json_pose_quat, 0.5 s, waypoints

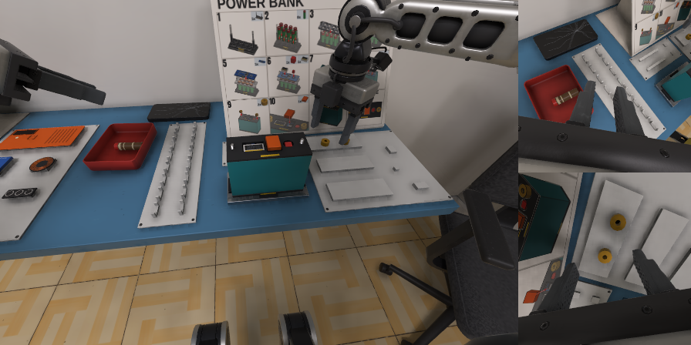R 483 -208 48, 0 0 -100, -84 -54 0, 70. L 452 221 174, 52 -51 -68, -70 -71 0, 25. Base. Camera 119 -9 328, 67 -7 -74, -11 -99 0
{"right": {"position": [0.483, -0.208, 0.048], "rotation": [0.001, 0.878, -0.478, -0.001], "gripper": 0.070}, "left": {"position": [0.452, 0.221, 0.174], "rotation": [0.150, 0.849, -0.347, 0.369], "gripper": 0.025}, "base": [0.000, 0.000, 0.000]}

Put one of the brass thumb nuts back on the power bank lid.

{"right": {"position": [0.483, -0.206, 0.031], "rotation": [0.000, 0.879, -0.478, 0.001], "gripper": 0.031}, "left": {"position": [0.452, 0.221, 0.175]}}
